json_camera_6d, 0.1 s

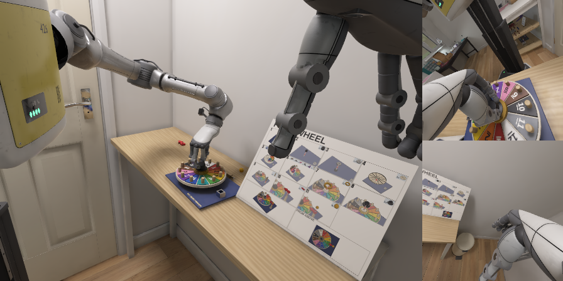R 118 -1 231, -5 93 38, 99 -1 17, 104, tips 9 -10 133, 25 112 135, 7 113 135, -11 113 131. L -45 83 956, -5 93 38, 54 -29 79, 18, tips 15 -30 134, 25 -59 134, 6 -70 135, -11 -45 64. Base. Camera 519, 5 -93 -38
{"right": {"position": [0.118, -0.001, 0.231], "rotation": [-0.158, -0.379, 0.912, 0.986, -0.011, 0.166], "gripper": 0.104, "thumb": [0.009, -0.010, 0.133], "index": [0.025, 0.112, 0.135], "middle": [0.007, 0.113, 0.135], "ring": [-0.011, 0.113, 0.131]}, "left": {"position": [-0.045, 0.083, 0.956], "rotation": [-0.843, -0.242, 0.481, 0.536, -0.292, 0.792], "gripper": 0.018, "thumb": [0.015, -0.030, 0.134], "index": [0.025, -0.059, 0.134], "middle": [0.006, -0.070, 0.135], "ring": [-0.011, -0.045, 0.064]}, "base": [0.000, 0.000, 0.000]}

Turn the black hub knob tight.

{"right": {"position": [0.119, -0.001, 0.231], "rotation": [-0.158, -0.380, 0.912, 0.986, -0.009, 0.167], "gripper": 0.104, "thumb": [0.009, -0.010, 0.133], "index": [0.025, 0.112, 0.135], "middle": [0.007, 0.113, 0.135], "ring": [-0.011, 0.113, 0.131]}, "left": {"position": [-0.044, 0.084, 0.955], "rotation": [-0.707, -0.299, 0.641, 0.705, -0.232, 0.670], "gripper": 0.001, "thumb": [0.016, -0.051, 0.127], "index": [0.024, -0.055, 0.132], "middle": [0.006, -0.057, 0.131], "ring": [-0.011, -0.046, 0.064]}, "base": [0.000, 0.000, 0.000]}
